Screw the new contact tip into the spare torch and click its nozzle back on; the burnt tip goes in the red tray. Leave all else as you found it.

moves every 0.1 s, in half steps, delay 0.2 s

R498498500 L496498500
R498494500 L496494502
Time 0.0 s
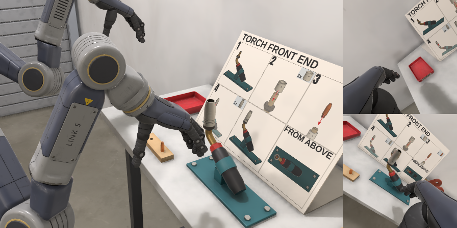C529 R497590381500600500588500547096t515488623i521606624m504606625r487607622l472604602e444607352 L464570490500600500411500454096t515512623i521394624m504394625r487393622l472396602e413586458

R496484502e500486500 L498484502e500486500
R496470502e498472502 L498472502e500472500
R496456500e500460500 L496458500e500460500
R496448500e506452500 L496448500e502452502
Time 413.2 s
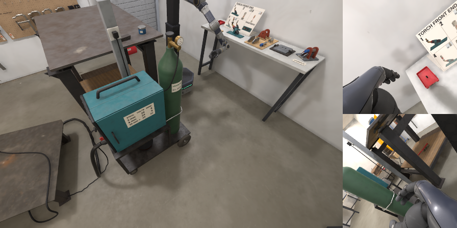C552 R616719625471514405407519531041t515519624i524574625m506574625r490540566l478539560e610653667 L628618825500600500417500445096t515512623i521394624m504394625r487393622l472396602e581634786

R469550541496504498500
R472544537496504498500
R474536535496502498500
R479526528
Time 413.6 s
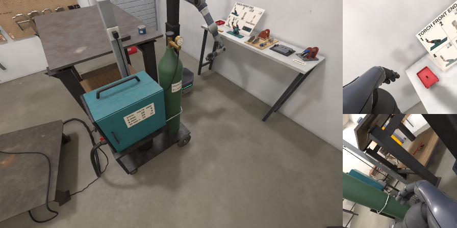C552 R609731635470511405408522532041t515519624i524574625m506574625r490540566l478539560e608662676 L628618825500600500417500445096t515512623i521394624m504394625r487393622l472396602e581634786

R484518520498500498500
R489508509
R496500504
hold
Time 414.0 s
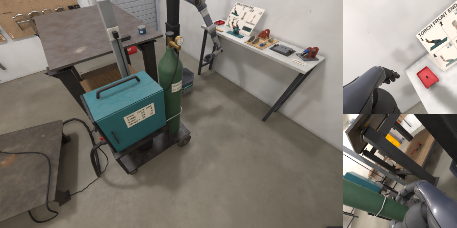C552 R604739642469509405409524533041t515519624i524574625m506574625r490540566l478539560e607667683 L628618825500600500417500445096t515512623i521394624m504394625r487393622l472396602e581634786

hold
L487500507
L476502513500502500500e499498492
L467502520500504500500e498494484
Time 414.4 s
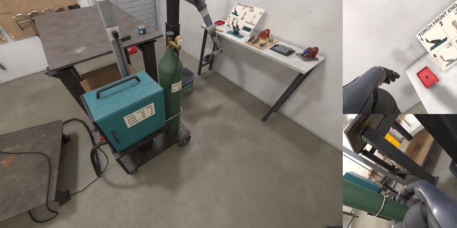C552 R604740643469509405409524533041t515519624i524574625m506574625r490540566l478539560e607667683 L628618825500600500416500445096t515512623i521394624m504394625r487393622l472396602e581634786

L463500524500504500500e500492486
L459500525500506500500e500492486
L455502527500506500500e501484488
L450500530500506500500e502478484
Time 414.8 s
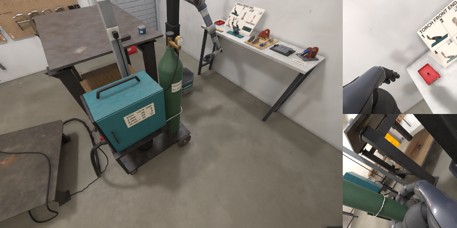C552 R604740643469509405409524533041t515519624i524574625m506574625r490540566l478539560e607667683 L621618829500600500415500447096t515512623i521394624m504394625r487393622l472396602e581633784

L446498532500506500500e504472484
L444496534500506500500e507468493
L444500536500506500500e508468499
L444500536500506500500e508464501
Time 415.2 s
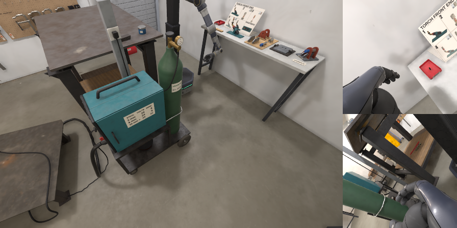C552 R604740643469509405409524532041t515519624i524574625m506574625r490540566l478539560e607667683 L611619836500600500413500451096t515512623i521394624m504394625r487393622l472396602e582628781

L442500536502506502500e508460503
L446502532502506502500e507462505
L451504527500506500500e507468509
L457502521500506500500e505466509
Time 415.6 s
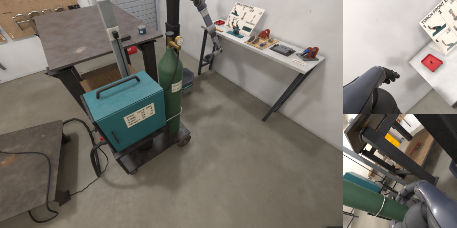C552 R604739643469509405409524532041t515519624i524574625m506574625r490540566l478539560e607667683 L599619843500600500410500456096t515512623i521394624m504394625r487393622l472396602e583620781

L463500520500504500500e504464502
L470500517500502500500e502468504
L474502513500502500500e503480506
Le502490504
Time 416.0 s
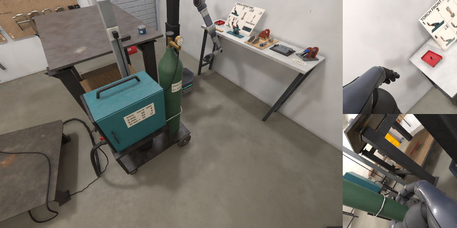C552 R604739643469509405409524532041t515519624i524574625m506574625r490540566l478539560e607667683 L590619848500600500409500459096t515512623i521394624m504394625r487393622l472396602e585612783

L494500501
L496498500
hold
hold
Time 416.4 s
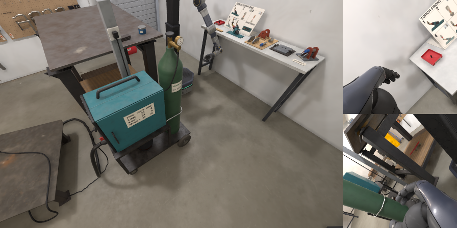C552 R604739643469509405409524533041t515519624i524574625m506574625r490540566l478539560e607667683 L588620849500600500408500460096t515512623i521394624m504394625r487393622l472396602e585609783

hold
L496500502
L494498503
hold
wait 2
